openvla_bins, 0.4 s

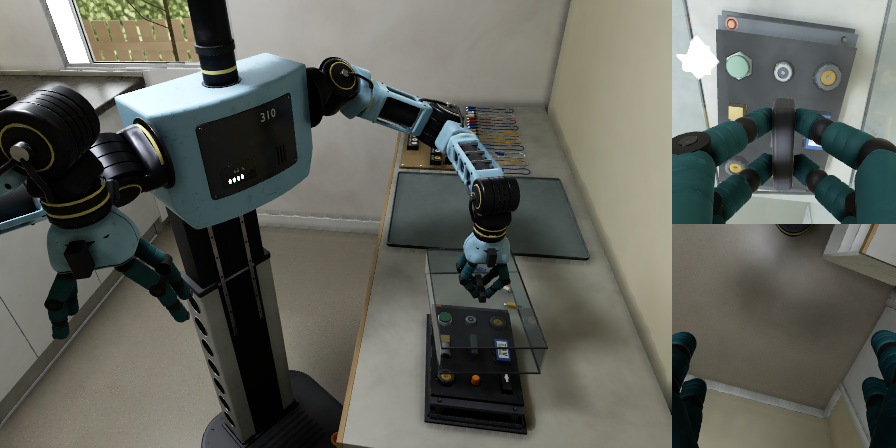R -245 98 554, 5 82 57, 99 -13 9, 112, tips 19 -66 131, 19 66 131, -19 66 131, -19 -66 131. L 297 127 985, 5 81 58, 100 -1 -8, 7, tips 19 11 129, 19 -12 130, -19 -12 130, -19 11 130. Base. Camera 881, -5 -82 -58

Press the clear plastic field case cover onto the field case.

128 128 128 128 128 128 255 128 128 128 128 128 128 128 128 128 128 128 128 120 151 108 129 143 137 0 128 128 128 128 128 128 128 128 128 128 128 128 128 128 128
